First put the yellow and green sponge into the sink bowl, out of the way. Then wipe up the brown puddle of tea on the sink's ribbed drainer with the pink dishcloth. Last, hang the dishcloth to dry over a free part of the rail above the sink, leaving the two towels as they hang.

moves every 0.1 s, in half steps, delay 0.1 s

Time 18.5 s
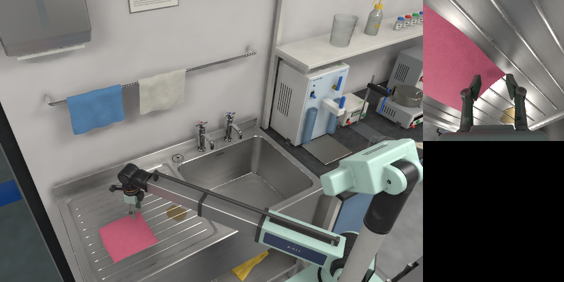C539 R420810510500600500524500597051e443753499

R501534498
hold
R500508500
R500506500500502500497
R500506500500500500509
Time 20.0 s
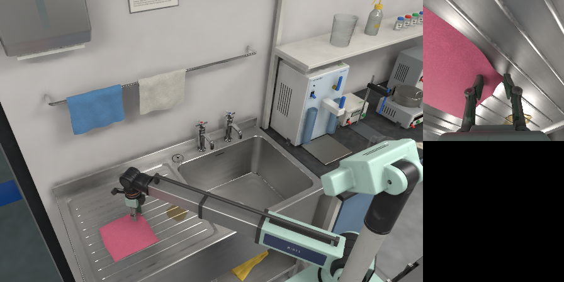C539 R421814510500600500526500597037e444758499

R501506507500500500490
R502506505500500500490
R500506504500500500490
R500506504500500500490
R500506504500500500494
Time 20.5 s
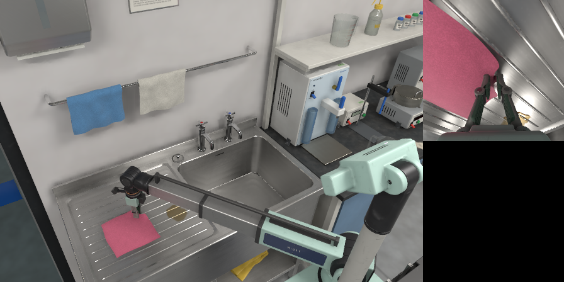C539 R421814511500600500526500597011e444757500

R500508504501500498494
R500506504
R502506505
hold
hold
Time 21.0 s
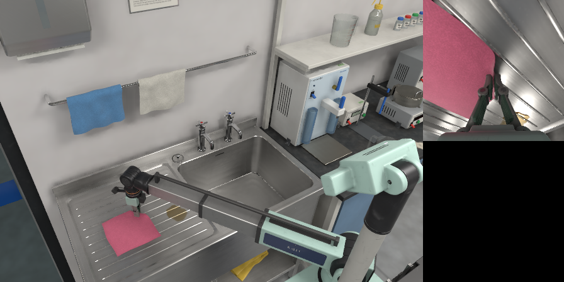C539 R421814512500600500526500597003e444758501

hold
R512506495500510500500
R526506489500522500500
R540506480500534500500
R549506475500542500500
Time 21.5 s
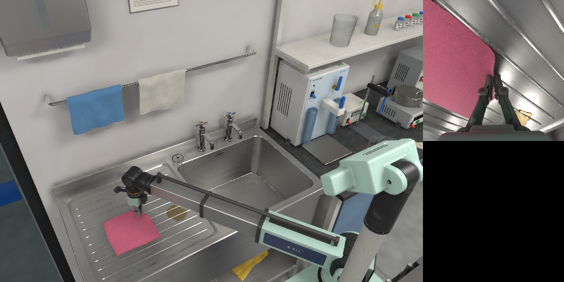C539 R424814511500600500533500594003e446758500

R552506473500546500500
R555506472500548500500
R555506472500548500500
R556504475499548497500
R558504478499546497500
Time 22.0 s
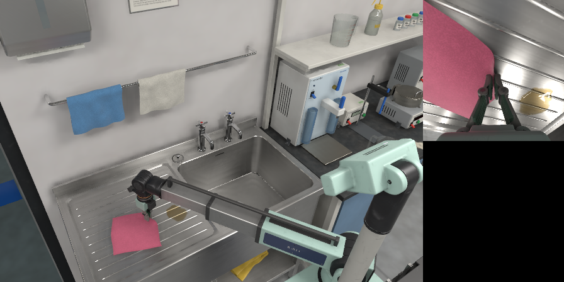C539 R435814505499600500563500578002e457758495

R564504485498544499500
R567504496500538500500
R570504509500532500500
R566504520501522498500
R563504530501516498500
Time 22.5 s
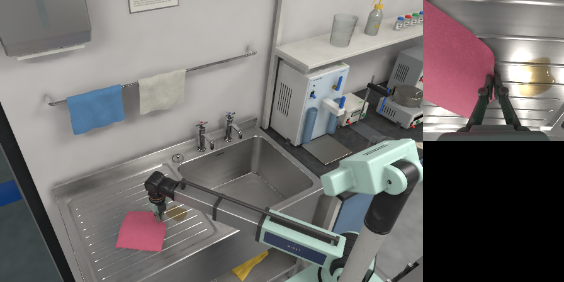C539 R449814504500600500582500557002e470758492

R558504532500510500500
R557504534
R553504532500504500500
R552504531
R552504531
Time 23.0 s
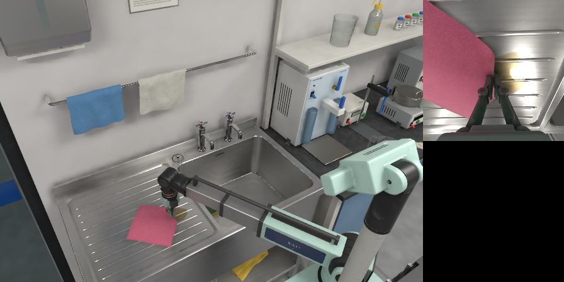C539 R461814510499600500586501551002e482758497

R552504531
R552504531
R552504531
R550504530
R552504531
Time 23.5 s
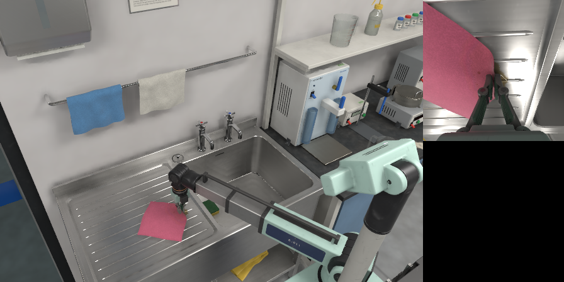C539 R472814517499600500586501551002e492758502

R552504531
R552502531
R548492529
R544482527
R544474527
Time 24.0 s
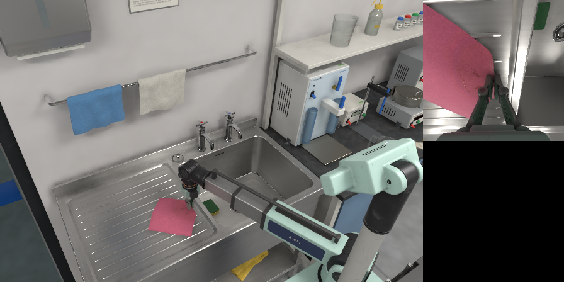C539 R482813523499600500586501551002e501757507

R545472525
R552478531
R556484535
R560488540
R563486544
